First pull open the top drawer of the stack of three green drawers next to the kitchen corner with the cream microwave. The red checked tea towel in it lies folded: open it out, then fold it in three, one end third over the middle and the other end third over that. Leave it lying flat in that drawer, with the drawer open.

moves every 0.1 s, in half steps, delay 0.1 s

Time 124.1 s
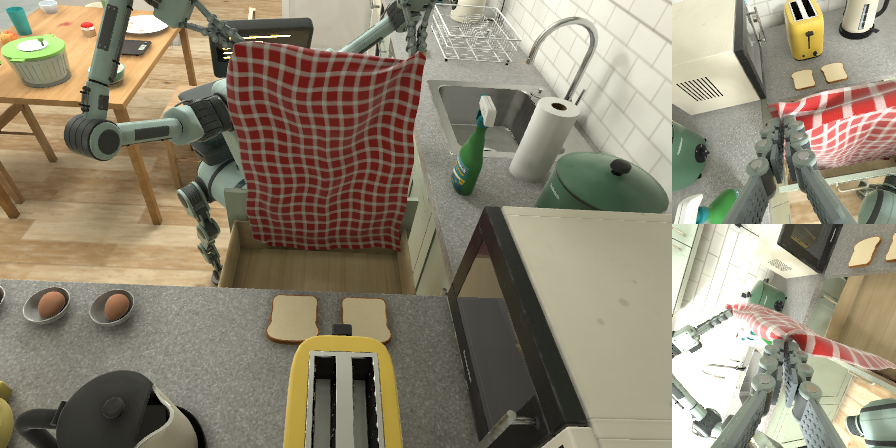C545 R455589470587543476453587486003e384629435 L552589472499565424400501501002e563606582

hold
hold
hold
hold
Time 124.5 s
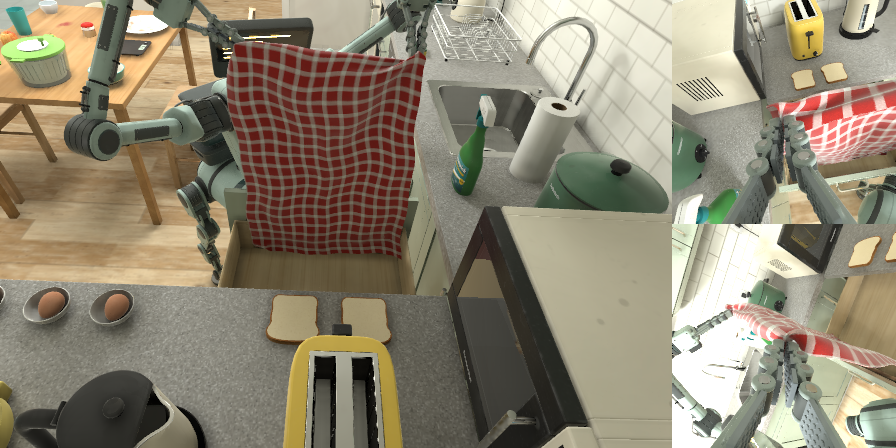C545 R455589470587543476453587486003e384629435 L552589472499565424400501501002e563606582

hold
hold
hold
hold
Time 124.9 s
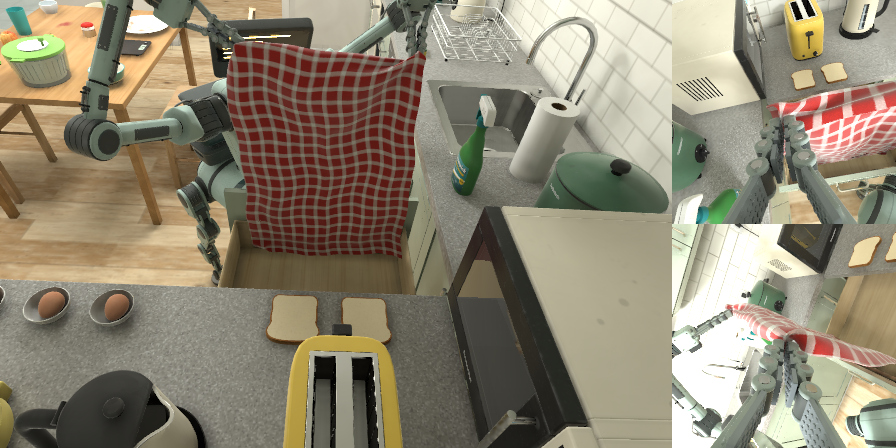C545 R455589470587543476453587486003e384629435 L552589472499565424400501501002e563606582

hold
hold
hold
hold
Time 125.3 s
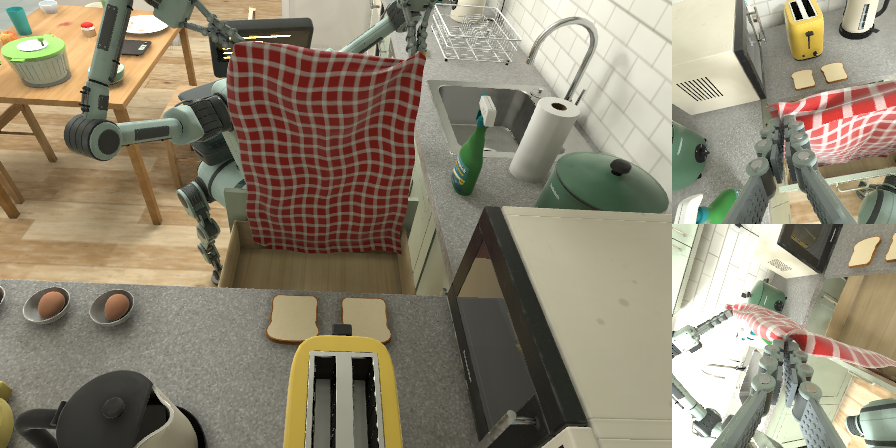C545 R455589470587543476453587486003e384629435 L552589472499565424400501501002e563606582

hold
hold
hold
hold
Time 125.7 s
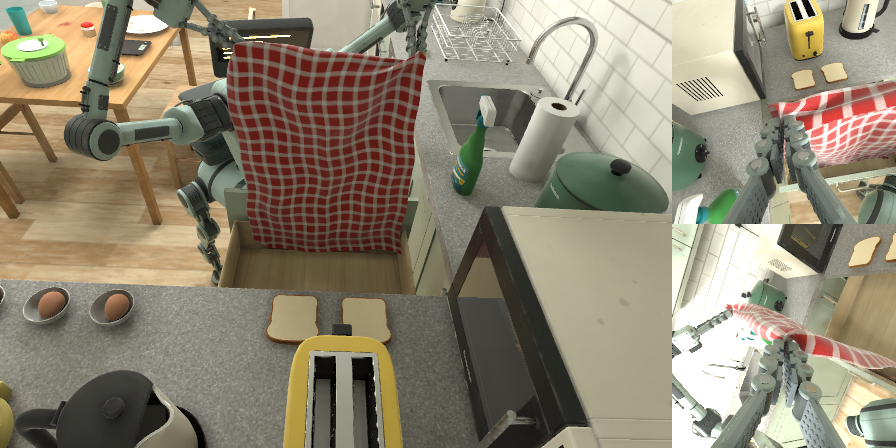C545 R455589470587543476453587486003e384629435 L552589472499565424400501501002e563606582

hold
hold
hold
hold
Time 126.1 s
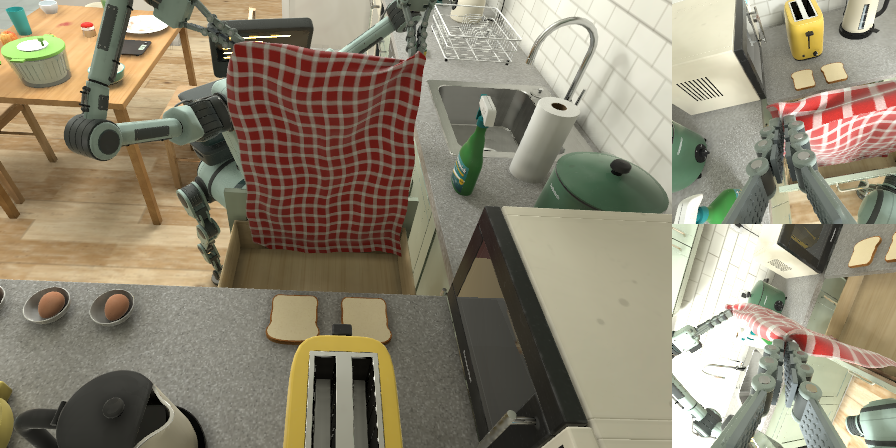C545 R455589470587543476453587486003e384629435 L552589472499565424400501501002e563606582

hold
hold
hold
hold
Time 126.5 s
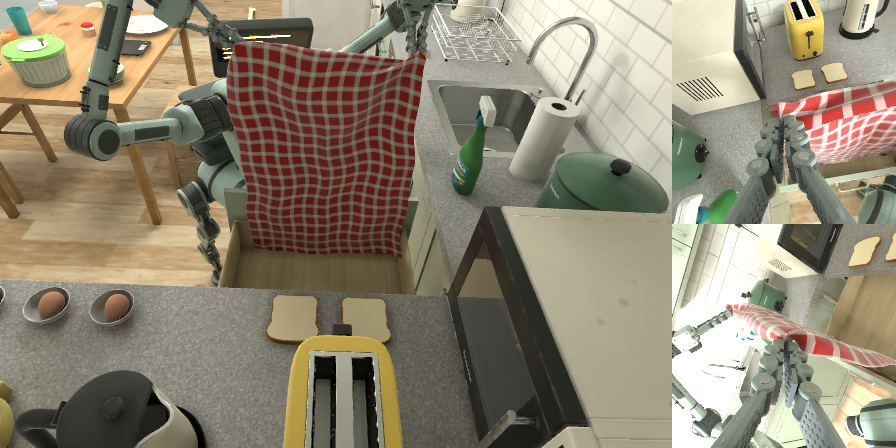C545 R455589470587543476453587486003e384629435 L552589472499565424400501501002e563606582

hold
hold
hold
hold
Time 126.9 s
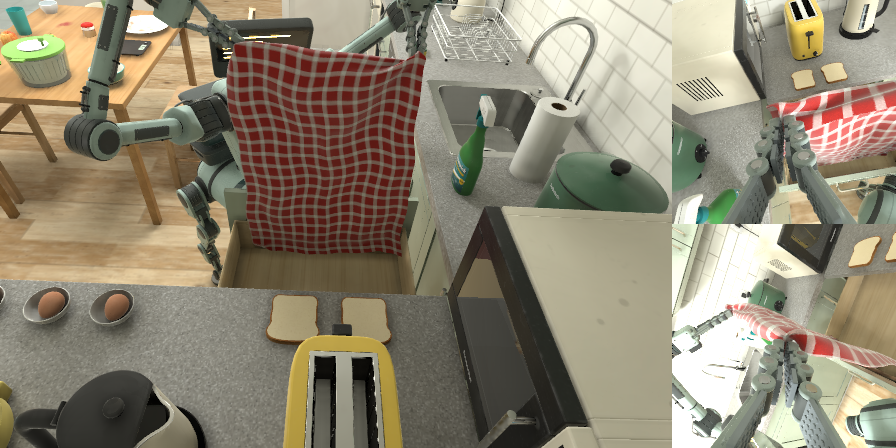C545 R455589470587543476453587486003e384629435 L552589472499565424400501501002e563606582

hold
hold
hold
hold
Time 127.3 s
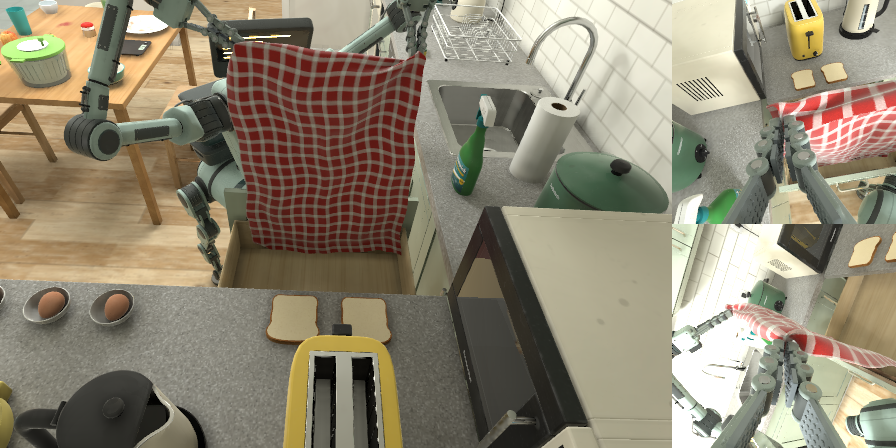C545 R455589470587543476453587486003e384629435 L552589472499565424400501501002e563606582

hold
R498502500 L500502500
R498510500 L500512500
R498520502 L500524502
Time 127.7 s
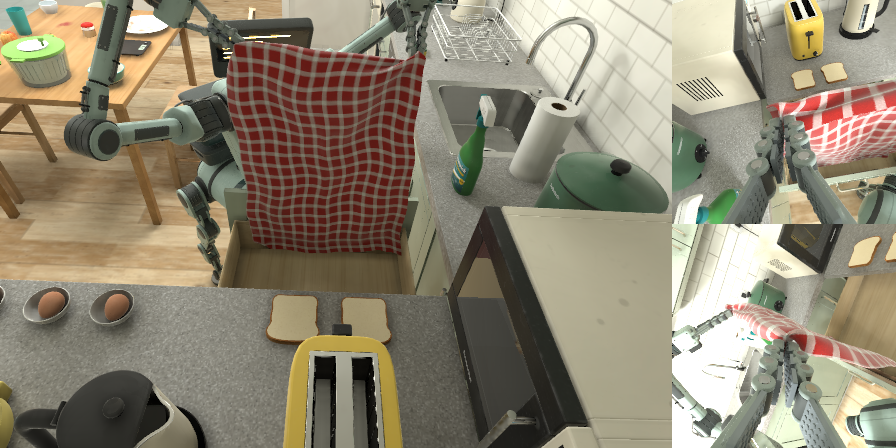C545 R455589470587543476453587486003e384629435 L552590472499565424400501501002e563606582

R499534504 L501542504
R498544502 L500556502498500502500
R498548486502502502500 L500562488
R497548468503500504500 L500558470e510514497
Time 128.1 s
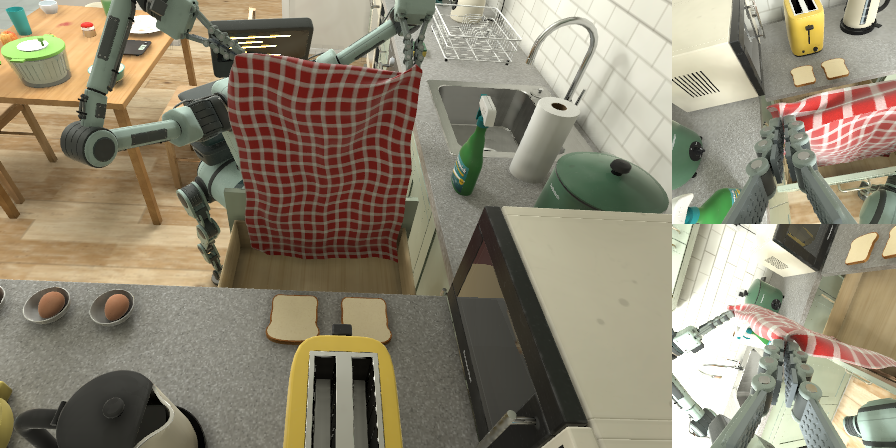C545 R455596471587542476454587486003e380635435 L552598472499564423400500501002e566611586

R498548446501500504500 L500552445
R498546432501500504500 L498546432
R497546426501500504500 L499548425
R498548428501500504500 L500548429
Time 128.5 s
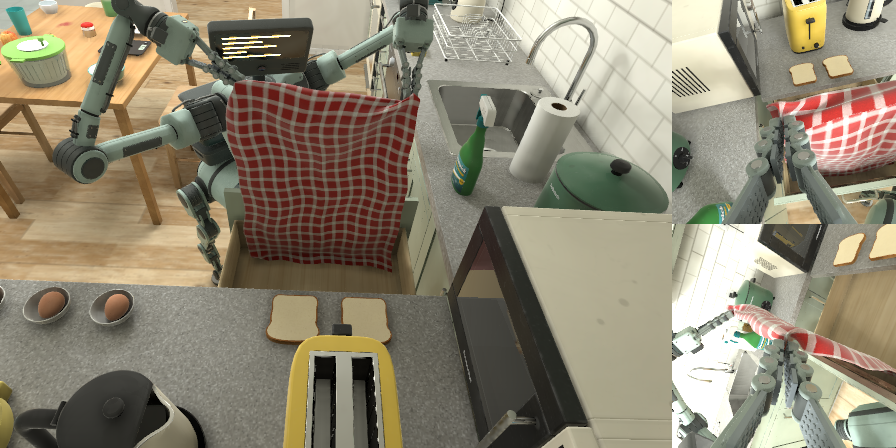C545 R455608458586545476451586487003e365651440 L552611460499565424400500501002e568614578

R497552440501500504500 L500552441
R497558450501500506500 L501560451e504512473
R498562456501502506500 L500564458
R499562462503502506500 L499562464
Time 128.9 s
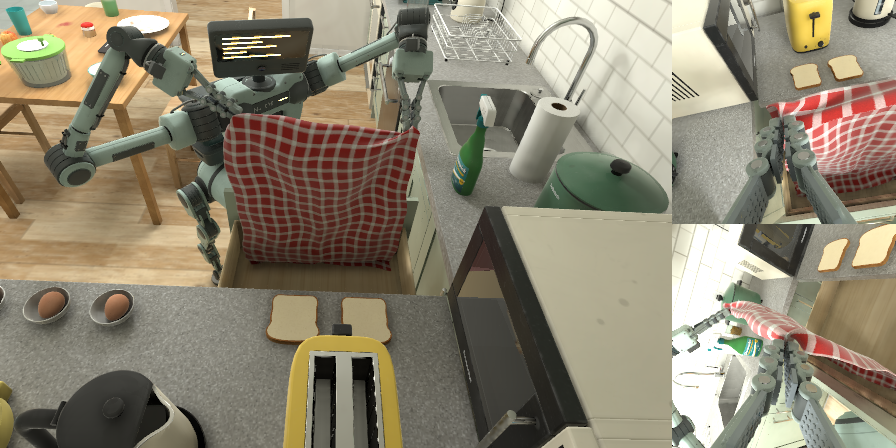C545 R455618447584548477448585488003e355658448 L552622448499564424400499501002e569616572

R499560478503500508500 L501560480
R500556498503498510500 L502556500500498500500
R500546530503496510500 L501548534502498500500e513512534
R501538561506496511500e502504498 L501540563504500499500e515512559
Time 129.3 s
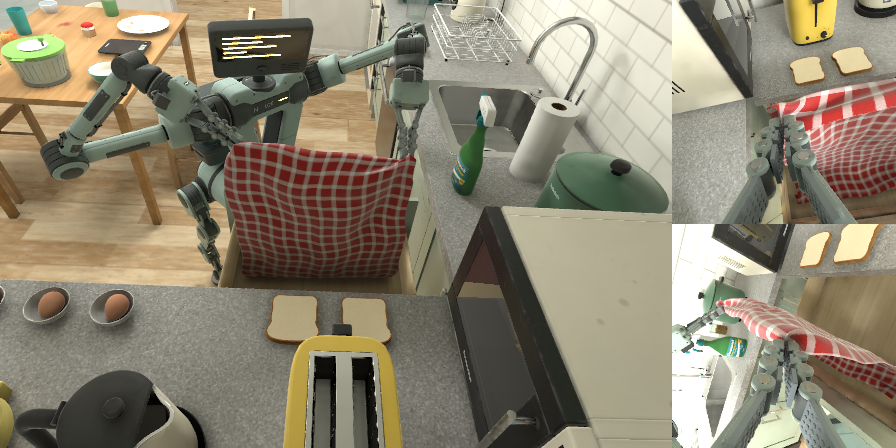C545 R455632442582554478444582490003e347661458 L552636443499564423400500501002e571620570

R501534575506496513500 L501534577504502499500e514516569
R503536574508494515500 L503538574506502501500
R502542558509494521500 L500544559508500501500
R503548538510494525500 L499550538510500501500
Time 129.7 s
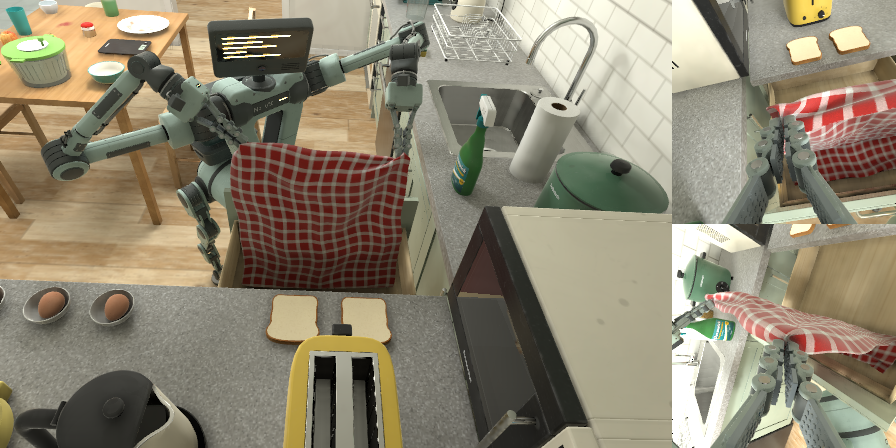C545 R455640456577562484437577491003e348661457 L552644458499566425400500501002e574624584

R503550508506494527500 L499552510512500500500
R504548483500498528500 L500550484510500501500
R503538451489506524500 L501540449506500499500
R501530425478512517500 L501530421e493492424
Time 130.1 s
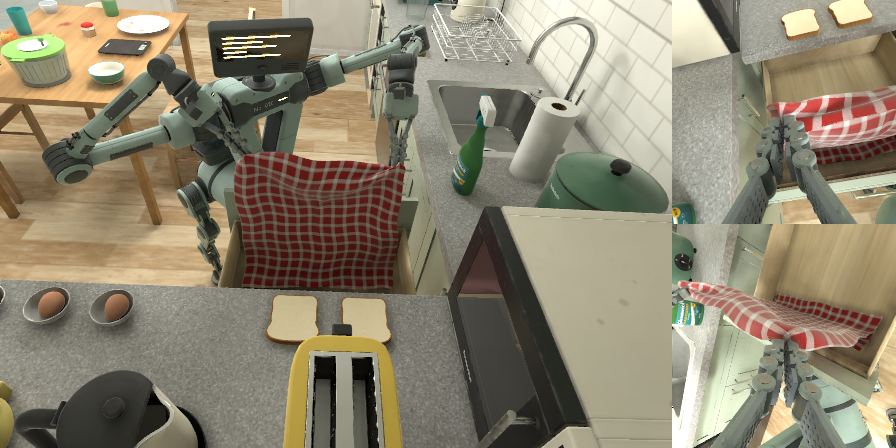C545 R456652458562577487422561491002e355658448 L552656460499572430400499501002e576627581

R499524411472514514500 L498524405e487490413
R501524409469516512500 L498522403e485498411
R504532413472516514500 L499532407e484508415
R502544419474514518500 L500546413500500500500
